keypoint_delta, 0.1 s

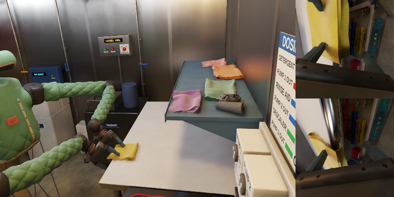R -259 773 1141, 75 66 3, -66 75 -3, 105. L -235 774 1251, 66 65 -36, -57 76 31, 105. Base. Camera 1646, -3 34 94, 100 8 0

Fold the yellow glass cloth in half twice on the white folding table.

R505501499496504500501497500 L505501499496505502502497498 B500500500
